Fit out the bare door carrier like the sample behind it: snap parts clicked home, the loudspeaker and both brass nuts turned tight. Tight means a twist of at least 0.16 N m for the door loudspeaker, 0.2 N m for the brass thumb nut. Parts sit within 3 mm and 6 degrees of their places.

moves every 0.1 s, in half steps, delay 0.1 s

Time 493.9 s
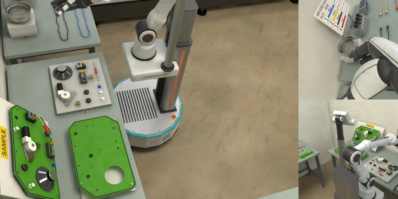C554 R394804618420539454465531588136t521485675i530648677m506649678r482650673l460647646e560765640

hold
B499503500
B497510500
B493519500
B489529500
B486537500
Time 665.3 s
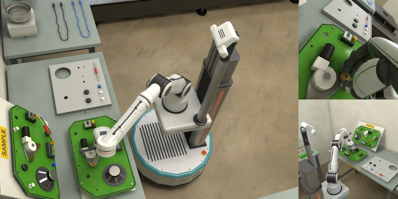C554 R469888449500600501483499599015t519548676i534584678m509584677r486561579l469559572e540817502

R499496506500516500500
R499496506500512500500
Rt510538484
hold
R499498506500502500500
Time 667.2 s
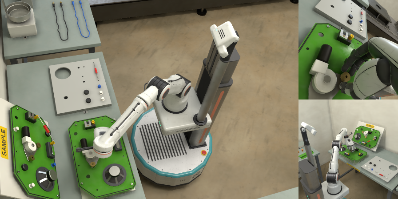C554 R469888449500600501491499600028t519542676i534592678m509591677r486560581l469558573e538819501

Rl500499506
Rt501501500r500500505
R501496504i500499500r500500503l501500502
R501496506500496500500r500500503l501500502
R501498504500484500500l501500502
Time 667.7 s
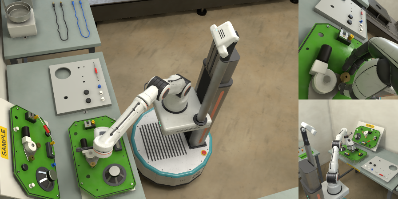C554 R469888450500600501491499600032t521540676i534593678m509593678r486558591l469556581e538819501

R502498502500470500500r500499502l500500502
R502496502500466500500l500500502
R502496502500466500500
R502498500500466500500l501499501
R502498500498466502500
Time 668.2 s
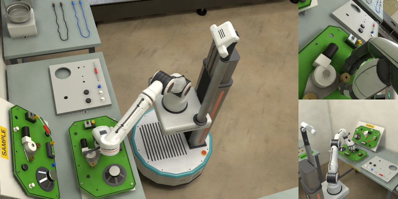C554 R469888450501600501463499593032t521540676i534593678m509593678r486557594l469556584e543813505

R502496502498466502500
R502496502500466502500
R502496502500468502500
R502498502500468502500
R502496502498466500500
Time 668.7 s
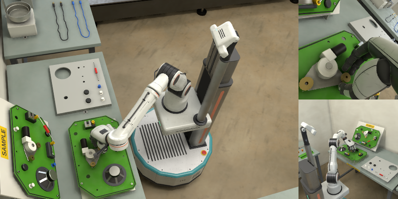C554 R469888450500600501436499577032t521540676i534593678m509593678r486557594l470555584e549805512

R504496501498466500500
R502496502500466502500
R502496502500466502500
R502496502498468502500
R501496504498474500500
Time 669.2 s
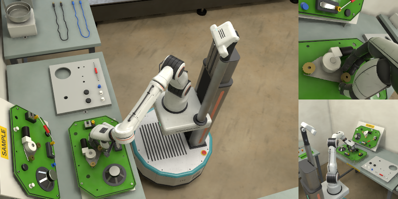C554 R469888450500600501414499552032t521540676i534593678m509593678r486557594l470555585e555799520

R501498504500486500500
hold
hold
hold
Rt500504500i500495500m500495500
R500498502498504500500
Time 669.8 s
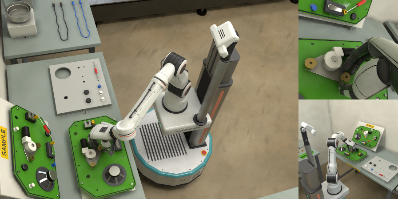C554 R469888450500600501410499543031t521540676i534592678m509593678r486557594l470555584e557798523

R500498502498506500500t500504500i500494500m500495500
R500498502500506500500t500504500i500494500m500495500
R502498502500506500500t500499500i500494500m500495500
R502498502500506500500i500499500m500494500
R502498502500510500500t501508498i499495498m500497498
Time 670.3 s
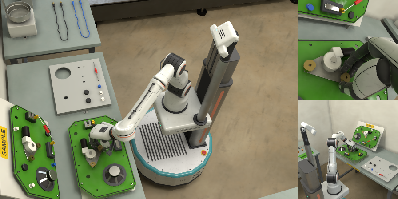C554 R469888450500600500413500549021t521542677i534585679m509584679r486557594l470555585e556798522

R502498500500514500500t502523494i498488496m500491495r500501497l500501497
R502498500500520500500t504536487i497482493m499485491r500500496l501500496
R502498502500524500500i497482493m499484492r500500496l501501496
R502498502500526500500t505537485i496481492m499482491r500500496l501501496
R500496502500526500500t506534487i496483493m499484492r500500496
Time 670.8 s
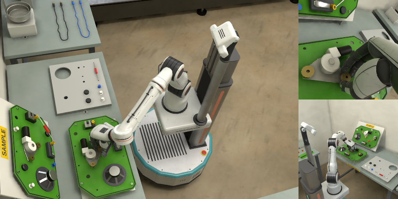C554 R469888449500600500424500565015t519547676i535582678m508584677r486557589l470556579e553801517

R502496502500526500500t506527491i496487495m500487494r500501496l500501497
R502496502500524500500t507525491r500501496l500501497
R501498504502522500500t508527490i497487495r500501496l500501497
R501498504500522498500t510531488i497485494m499483492r499501496l500501497
R502498502500520498500t510535487i496483494m498482492l500501497
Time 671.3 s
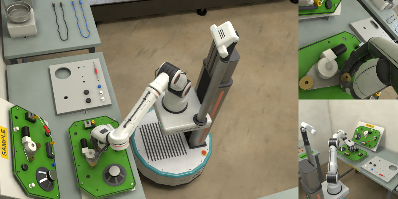C554 R469888450500600500440500580015t517547676i535582677m509585677r486558582l470558574e549806512

R502498502500518500500t511537485i496482493m498481491r499502498l500501498
R502498502500516500500r500502498
R501498504500516500500t512536486m500483492
R499498504500512500500
R499498504500508498500t513536485i494481492r499501499
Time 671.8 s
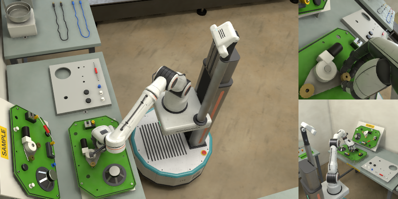C554 R469888449499600501451499587013t516548675i536582678m507582677r486560580l469559572e547808509

R499498504500506498500
R499498504500506500500
R502498502500506500500t514536485m500484492
R502498502500506500500
R501498504498508500500
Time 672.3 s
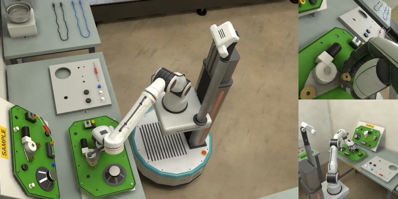C554 R469888449500600501455499590013t517548675i534583678m507583677r485561579l469559572e546810507

R499498504498508500500
R499498504500506500500t515537485
R499498504500506500500
R499498504500508500500
R499498504500508500500
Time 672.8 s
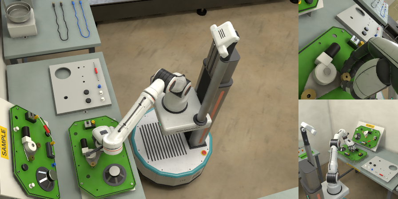C554 R469888449500600501460499592014t517547675i534583678m507582677r485561579l469559572e545811506

R499498504500506500500
R499498504500506498500t516537485i495479492m500485493
R502498502500500500500
hold
hold
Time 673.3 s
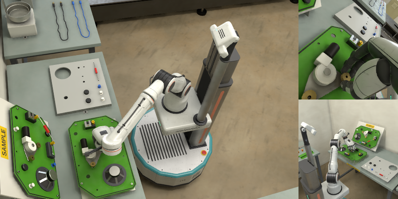C554 R469888449499600501462499592014t518548676i534584678m507582677r485561579l469559572e544812506

hold
hold
R500498502500496500500t514532488i496481492m500487494
R502498502500490500500t506514496i498492497m500494498
R502498502498492500500t500499500i500501500m500501500
Ri500501500
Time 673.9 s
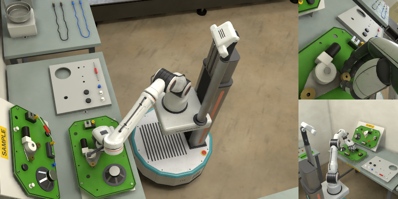C554 R469888449499600501457499590015t518547676i534584678m507583677r485561579l469559572e546810507

R500498502t500499500i500501500m500502500
R500494502t500499500i500501500m500502500
R501474504t501496500i499504500m500504500r500500501l500500501
R501452504t502492500i499510499m501510500r501496504l500499502
R502442502t503494500i500507499m502508500r500497509l501497507
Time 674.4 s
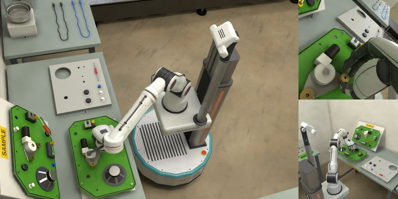C554 R469885450499600500457500590024t518542676i534589678m507587677r485560580l468559573e546810508

R502448502t502497501i500504500r500499506l501498504
R502468502t501500501r500500504l501498507
Rt501501500r500500503l501499506
Rt501501500i500499500
Rm500500501r500500503
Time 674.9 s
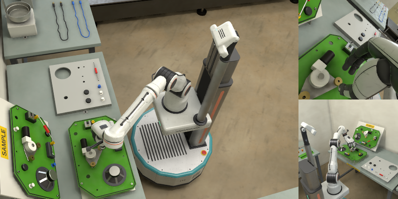C554 R469876450499600500457500590034t521539676i533595678m509594677r486557590l470555583e546809508

Rr500500503
Rt500494501i500508502m500495497r500500502
Rt500478503i497526504m498477480l500500501
Rt500464502i493540501m499467453r500500501
Rt500456497i493541496m500478446
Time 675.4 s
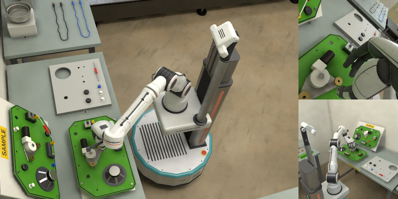C554 R469876450499600500457499590057t521516680i530622682m507568652r486557593l469555585e546809508

Rt501468495i492527494m502494460r500500501l501500500
Ri494512496m501499480
Rt500494499m501498491
Ri499501500m500500493
hold
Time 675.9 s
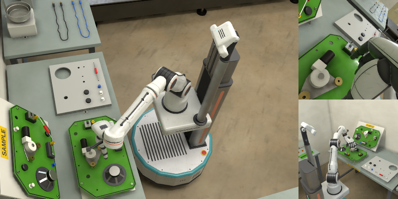C554 R469876450499600500457499590099t521484675i521648676m509560609r486557593l470555585e546809508

R501494518500496500500t500512502i500487502
R501486545500488500500t500517502i500488502
R498480575500480500500t500515501i500490501
R496480597500472500500t500510500i500491500
R497486605500468500500t500510500i500488500
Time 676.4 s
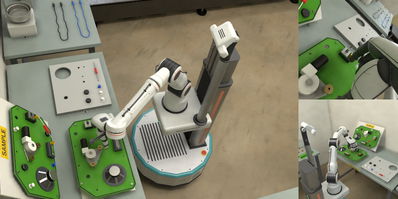C554 R469874461500600500447500585076t522501677i521635678m509562606r486557594l470555585e551802517

R496490607500466500500t500511500i500489500
R497494603502464502500t500510500i500489500
R495496601502464502500t500509500i500488500
R496498597502464500500t500508498i500489494
R496498597502464500500t500508494i500488486
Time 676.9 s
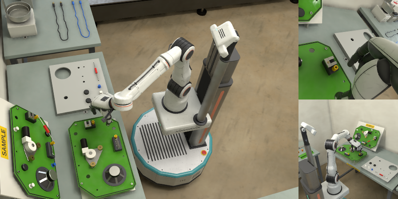C554 R467873489500600500421500562050t521517677i522614678m509562606r486557594l470555585e566791543

R496498597500464502500t500509487i502488480
R496498597500464502500t501508484i502490486
R496498597502466502500t500503492i502491493
R496502599502464502500t501505491i501492499
R498512599502464502500t502510494
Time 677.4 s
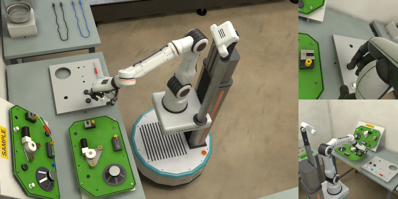C554 R466873514500600500405500531028t522529661i524596657m509562606r486557594l470555585e585789559

R498526595502466502500t502511495i500497500
R496544583500468502500t500504500
R496566560500472502500t499498501i501494498m500500499r500500499l500500499
R497572540502478502500t500499499i500499499m500501500r500500501l501500500
R499560520502488500500t501501498i500499499m500500501r500500501l501500500
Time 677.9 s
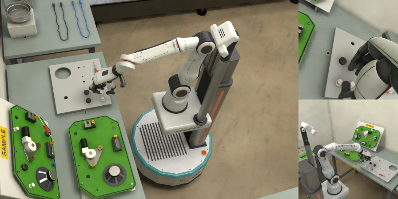C554 R465886535500600500400500500017t523537656i525589656m509562605r486557593l470555584e596791558

R499538506502496500500t501504499i499502501m500500501l500500501
R500520500i500501501
R502504500500500502500
Rt500501500
Rl500500499
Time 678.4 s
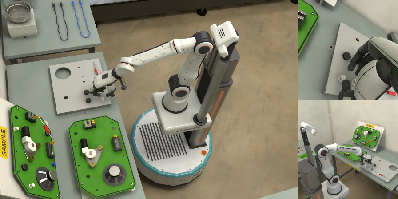C554 R465893537500600500400500496014t524541655i525591657m509562606r486557594l470555585e593790557

R498506500
R498518500
R498526500l501500500
R498528500
R500526500
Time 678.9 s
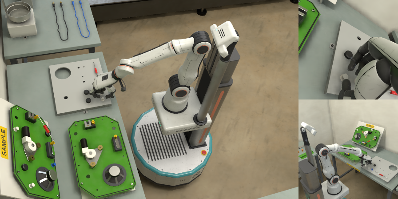C554 R465898536500600500400500496013t524542655i525591657m509562606r486557594l470556585e590790557

R500518500
R500512502t500505500i500495500
R500506502
Ri500494500
R500500500t500502500i501494500
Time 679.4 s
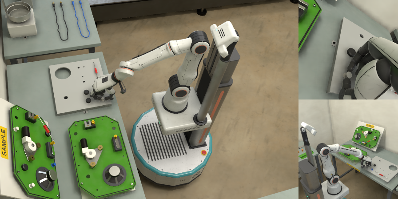C554 R464901537500600500400500496007t524546655i525587657m509561605r486557594l470556585e588790556

Rt500502500i501494500
Rt500503500i501494500
Rt500499500i500499499
Rt500501499i500497498m500500499r500500498l500500499
Rt501504498i501495497m500500495r500500496l500500496
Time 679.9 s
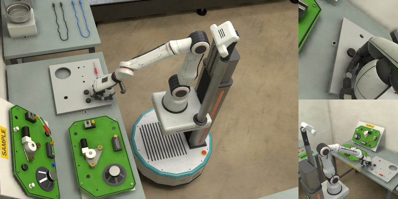C554 R464901536500600500400500496004t524547655i526582657m509562605r486557594l470556585e588790556

Rt501506497i501494497r500500496l501501496
Rm500500495r500500496l501501496
Rt501506498i501494498m500500495r500500496l501501496
Rr500500496
Rm500500496r500501496l500501497
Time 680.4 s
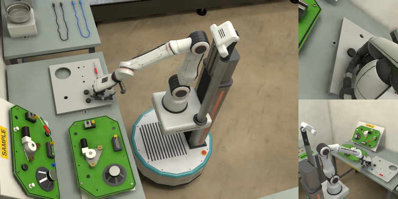C554 R464901536500600500400500496002t525548654i526581657m509562597r486557587l470557578e588790556

Ri501494497m500500496r500501496l500501497
R502500500
Rm500501496r499501496l500501497
hold
hold
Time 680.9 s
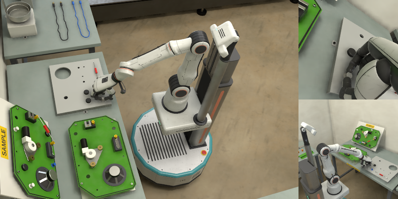C554 R464901536499600500400499496002t525548654i526581657m509562591r486558581l469559574e588790556

R500486500m500501498r500502499l500501499
R500466498500498500500
R503446496
R501432492r499502499
R500420474500498500500
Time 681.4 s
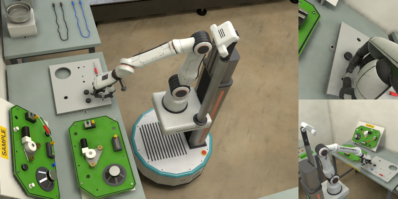C554 R465891535499600500400499495003t525548654i526581657m509564589r486560580l469560572e593790557

R502420452500496498500
R504436426500494498500
R503456407500494498500
R505478397500494500500
R504492393498494500500
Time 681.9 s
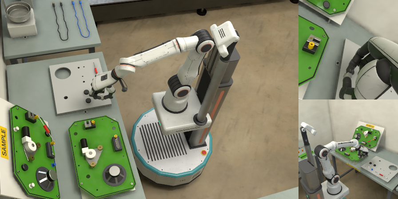C554 R465876518499600501400499492003t525548654i526581657m509564589r485561579l469560572e594791560

R504500393498494498500
R506502392498494498500
R506500390496494499500
R504500391496494501500
R503500395498494500500
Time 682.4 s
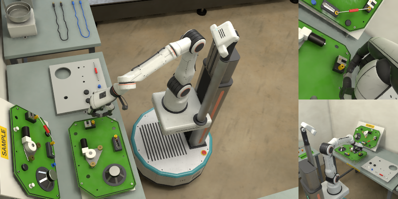C554 R467876488500600501401500487003t525548654i526581657m509564589r485561579l469560572e581789557

R506500393498492500500
R506500393496492499500
R505500395496494499500
R505500395498494500500
R505500397498494502500
